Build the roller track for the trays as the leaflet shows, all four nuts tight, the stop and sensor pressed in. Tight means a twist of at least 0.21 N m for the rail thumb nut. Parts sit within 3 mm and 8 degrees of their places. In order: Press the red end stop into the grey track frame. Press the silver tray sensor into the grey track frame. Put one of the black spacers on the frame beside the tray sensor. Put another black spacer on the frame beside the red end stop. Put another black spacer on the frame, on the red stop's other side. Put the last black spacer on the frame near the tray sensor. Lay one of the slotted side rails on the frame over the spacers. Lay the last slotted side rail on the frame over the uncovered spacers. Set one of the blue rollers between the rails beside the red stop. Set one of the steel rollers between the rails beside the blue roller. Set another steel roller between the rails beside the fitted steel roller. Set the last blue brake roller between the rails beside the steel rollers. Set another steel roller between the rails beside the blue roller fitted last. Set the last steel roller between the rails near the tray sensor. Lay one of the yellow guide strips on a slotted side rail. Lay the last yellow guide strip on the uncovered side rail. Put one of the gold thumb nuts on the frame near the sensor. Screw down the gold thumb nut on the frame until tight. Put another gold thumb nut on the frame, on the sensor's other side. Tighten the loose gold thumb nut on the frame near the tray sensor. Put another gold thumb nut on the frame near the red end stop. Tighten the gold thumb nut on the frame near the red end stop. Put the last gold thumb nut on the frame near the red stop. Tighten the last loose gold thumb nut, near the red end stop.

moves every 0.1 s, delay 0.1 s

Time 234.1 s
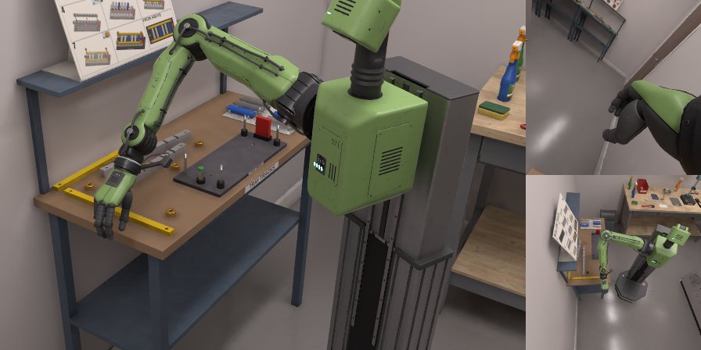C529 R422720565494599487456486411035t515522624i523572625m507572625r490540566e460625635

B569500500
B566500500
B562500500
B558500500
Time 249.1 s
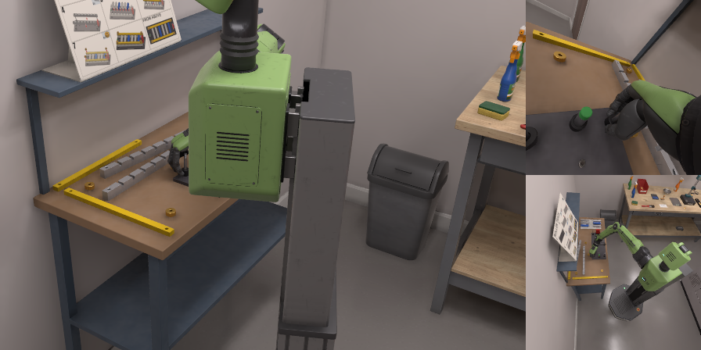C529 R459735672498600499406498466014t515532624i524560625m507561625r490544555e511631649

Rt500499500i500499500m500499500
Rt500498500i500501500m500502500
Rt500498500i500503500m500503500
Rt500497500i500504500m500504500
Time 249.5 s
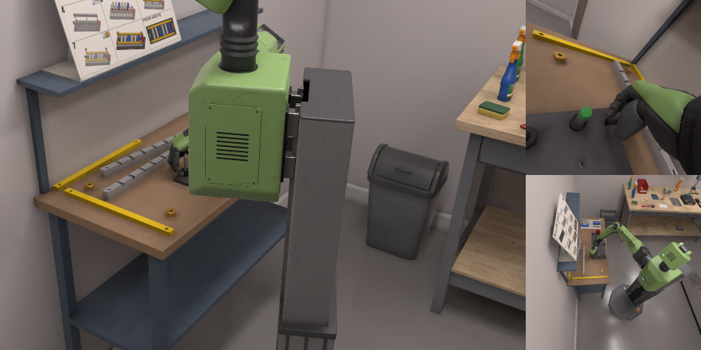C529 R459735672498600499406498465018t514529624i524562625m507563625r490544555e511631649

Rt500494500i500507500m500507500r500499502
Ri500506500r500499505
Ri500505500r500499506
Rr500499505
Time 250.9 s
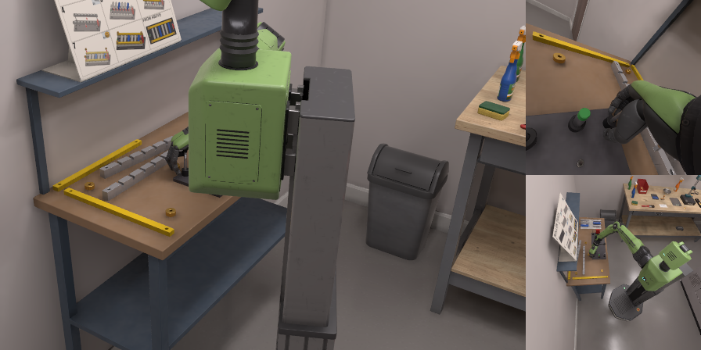C529 R459731672498600499406498465032t515523624i524570625m507570625r490540566e511628649

R500472499e498476500
R501472499e498476500
R501475499e500477500
R501475499e500478500
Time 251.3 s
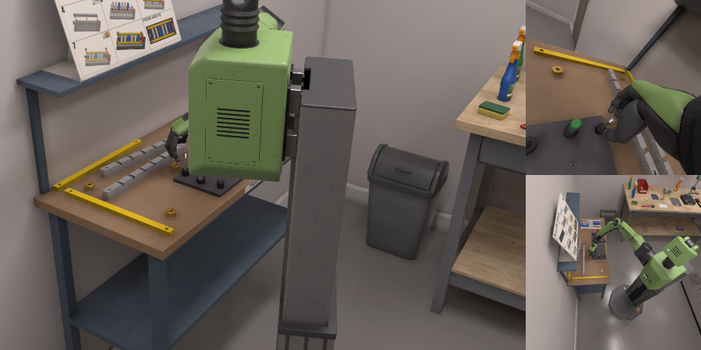C529 R459720672498600498406498465032t515523624i524570625m507570625r490540566e510617649

R501477498e501479500
R501483498e503481499
R501492498
hold
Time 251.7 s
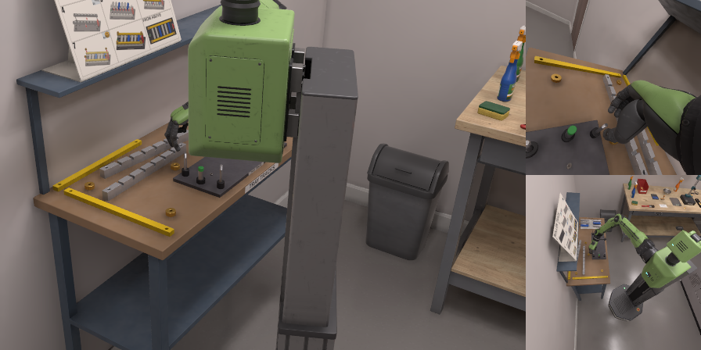C529 R459713671498600499406498465032t515523624i524570625m507570625r490540566e511610649

hold
hold
hold
hold
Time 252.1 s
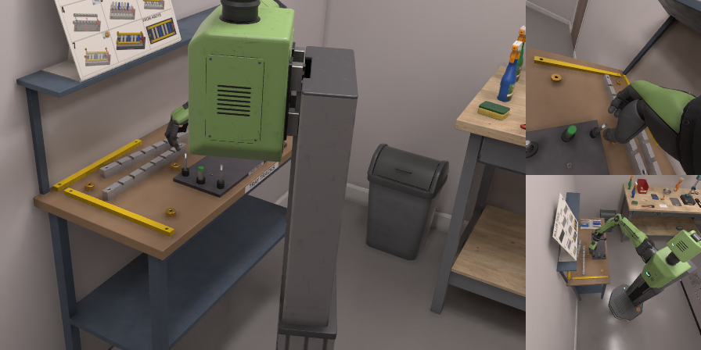C529 R459714672498600499406498465032t515523624i524570625m507570625r490540566e511610649

Rt500496501i500505501m500502500r500500501
Rt500485502i499516503m499511502r500498513
Rt500474501i498528501m499523502r499507537
Rt500471498i497527498m498530500r497544552
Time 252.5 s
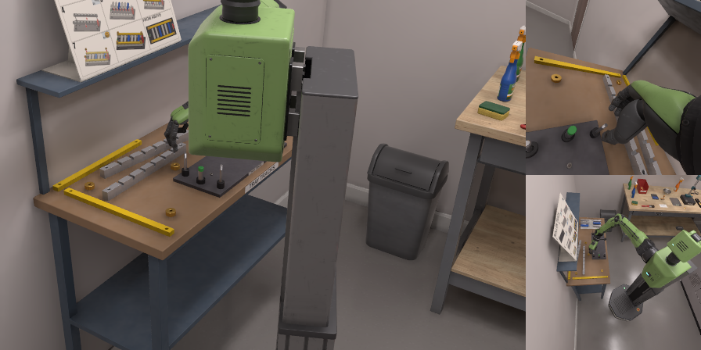C529 R459714672498600499406498465062t515508627i523588628m506582628r490538584e511610649

Rt500479496i498517496m498523498r498561540
Rm499513497r499550515
Ri500503499m499505499r500523500
Rr500513498
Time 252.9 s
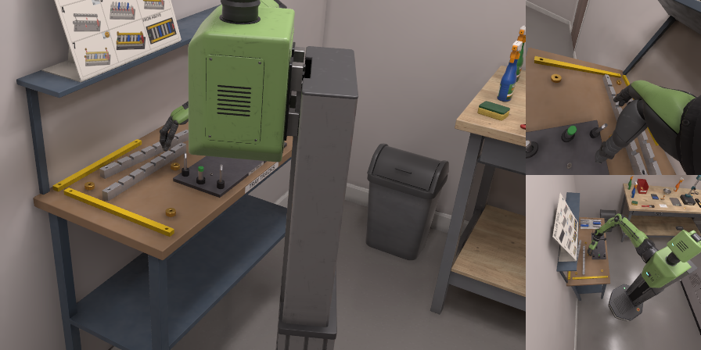C529 R459714672498600499406498465096t515488623i521605624m504606625r488599623e511610649

R499499501t500508502i500494501m500496500r500500499
R495495509500503501500t500517502i500485501m500488500r500490499
R490489519501507502500t500516501i500486501m500488500r500490499
R485483528500511502500t500511500i500489500m500488500r500489500
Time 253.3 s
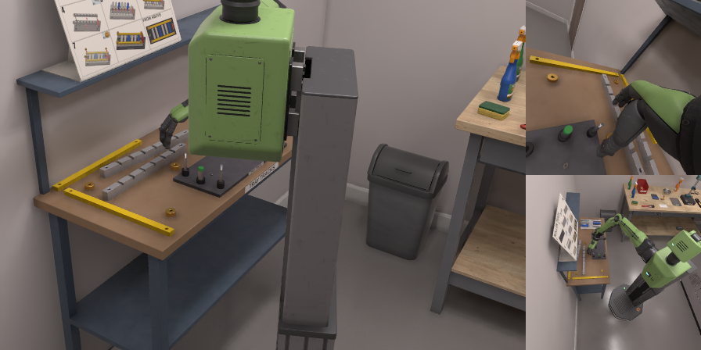C529 R457711676497600500405497470076t515502625i521592626m504596625r488594621e510610649

R482479534500514502500t500510500i500489500m500488500r500488500
R481476536500515503500t500513500i500489500m500488500r500488500
R482474536500514504500t500512500i500489500m500488500r500488500
R484473534500514505500t500510500i500490500m500488500r500489500
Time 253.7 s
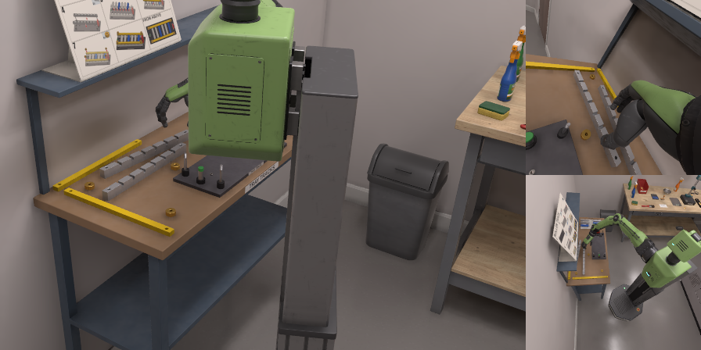C529 R450701691493600501401493490048t515516625i521578626m504581626r488580622e507609650

R486473532499513505500t500502500i500494500m500495500r500495500
R490476526499511504500t500502500i500496500m500495500r500496500
R493482520500509503500m500499500
R496490510500505502500t500506499i500496499m500497499
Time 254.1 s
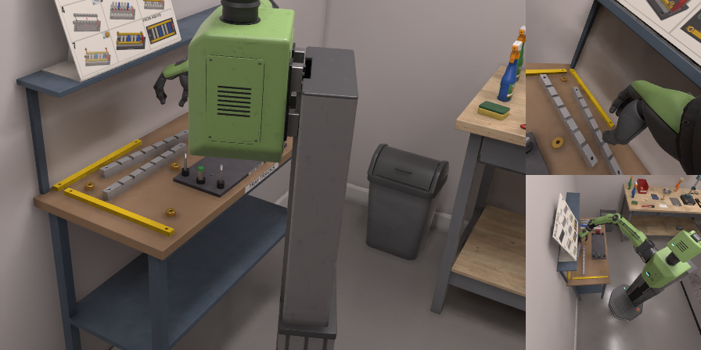C529 R446691703487599501401487507037t515520625i521571626m504573625r488572622e505608650

R499496503500502501500t500502500i500499500m500499500
R500500500i500501500m500498500
Rt500499500m500499500
hold
R500503500e500504500
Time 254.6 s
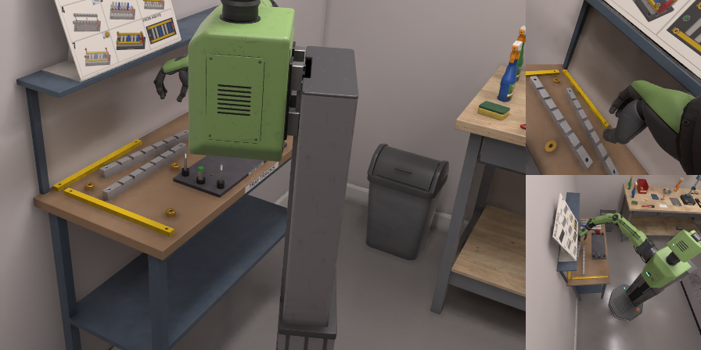C529 R446690704486599501401486509034t515522624i521571625m504571625r488572622e505608650

R500508500e500509500
R500515500e500516500
R500521500e501521500
R500526500e502524500
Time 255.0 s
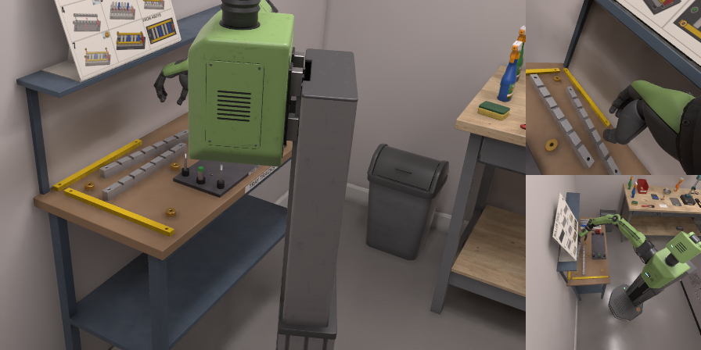C529 R446695704486599502401486509034t515522624i521571625m504571625r488572622e505614650

R499529500e502525500
R499527500e502524500
R500523501e501523500
R500522501e500523500
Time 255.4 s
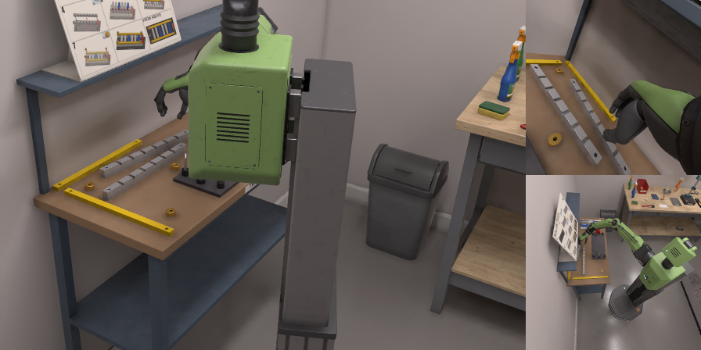C529 R446707703486599502401486509034t515522624i521571625m504571625r488572622e505625650

R499524501e501523500
R499523501e500522500
R499523501e500523500
R499523501e500523500
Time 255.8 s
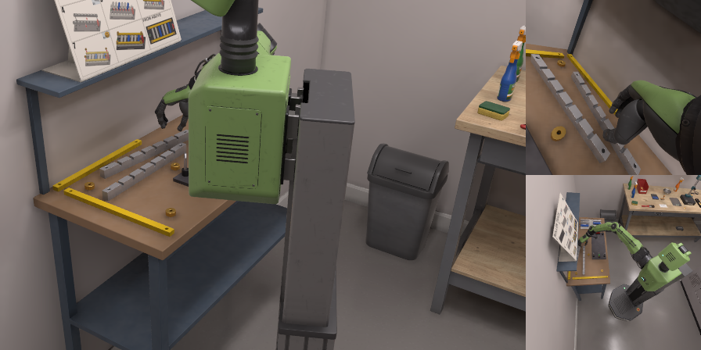C529 R446716703486599502401486509034t515522624i521571625m504571625r488572622e505634650

R499523501e500523500
R500521501e500522500
R500517501e498520500
R500510500e498514500
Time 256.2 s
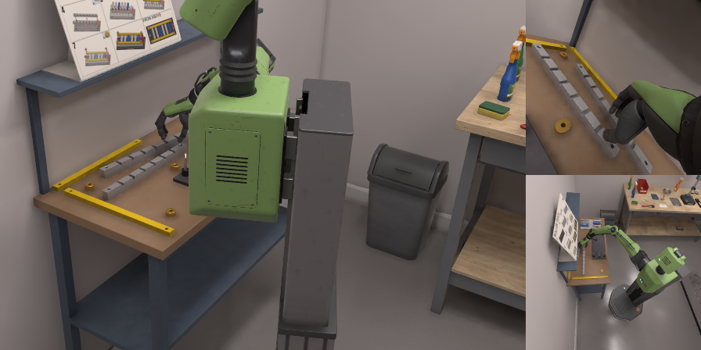C529 R446726704486599502401486509034t515522624i521571625m504571625r488572622e505644650

R499504500
R500500499
hold
hold
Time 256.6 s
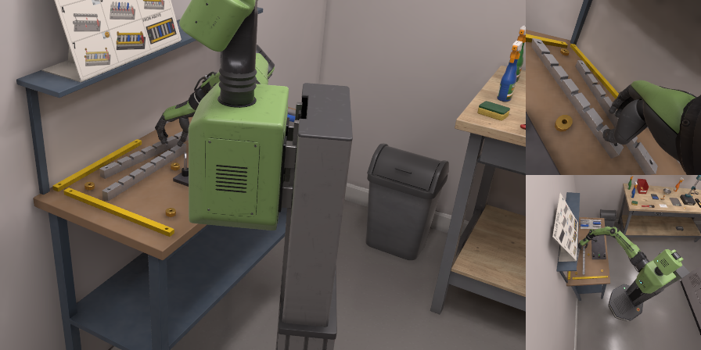C529 R446727704486599502401486509034t515522624i521571625m504571625r488572622e505645650

hold
R493498501499504498500
R486496501498509496500
R480494501498513495500
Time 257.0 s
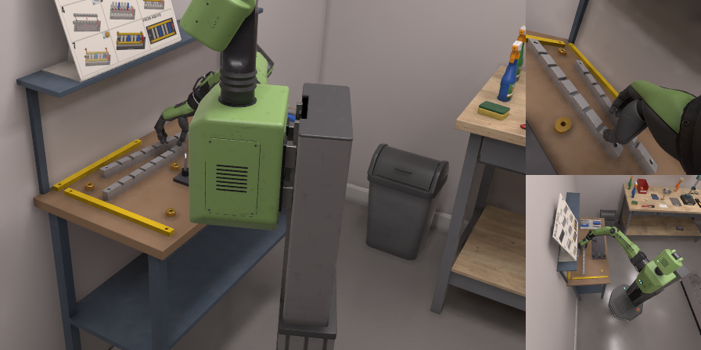C529 R443726704489599501402489515034t515522624i521571625m504571625r488572622e503643650

R477494501498515495500
R475494501498516495500
R476496500499517495500
R478499499498517495500
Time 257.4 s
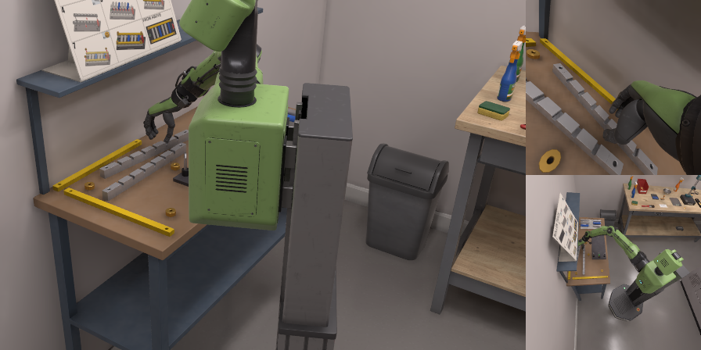C529 R434724705496600499408497538034t515522624i521571625m504571625r488572622e493635651

R481501497498516495500
R486504496498514496500
R491507496498511497500
R496508497500508499500
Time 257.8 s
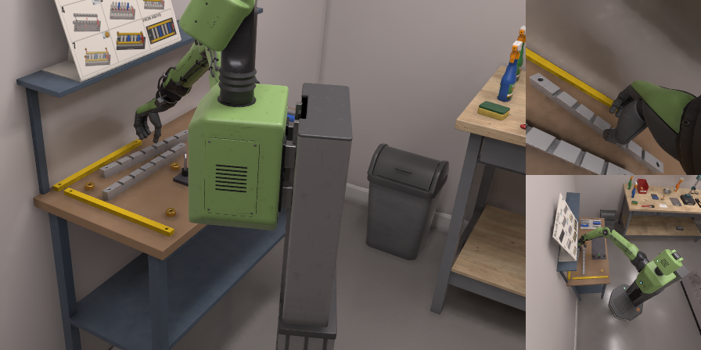C529 R427726704502600496418504557034t515522624i521571625m504571625r488572622e482631650

R498507498503505501500
R500505498504503502500
R501503498
hold
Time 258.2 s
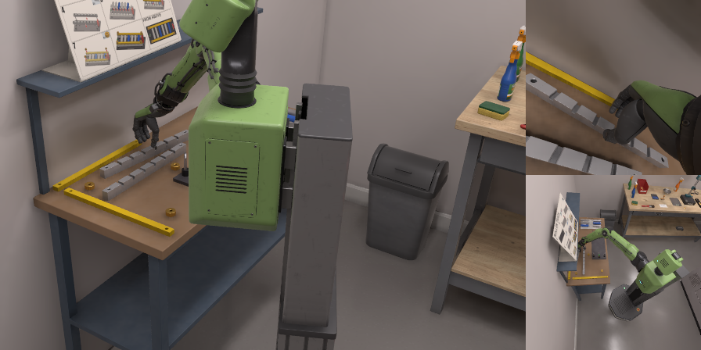C529 R427729703500600499421501561034t515522624i521571625m504571625r488572622e482631650

R500500499501500500500
hold
hold
hold
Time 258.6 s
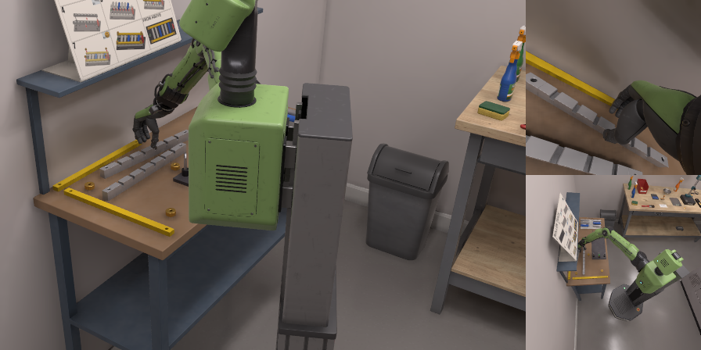C529 R427729703500600500421500561034t515522624i521571625m504571625r488572622e482631650

hold
hold
R501500500
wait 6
R501502500
R501508500e501509500
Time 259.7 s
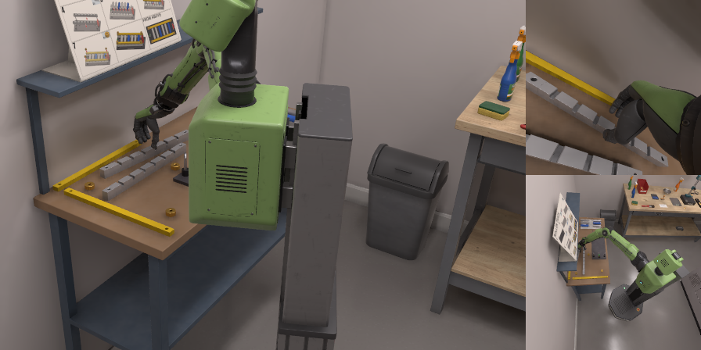C529 R427729703500600500421500561034t515522624i521571625m504571625r488572622e483632650

R500515500e500516500
R499518501e500519500
R499515501e500516500
hold
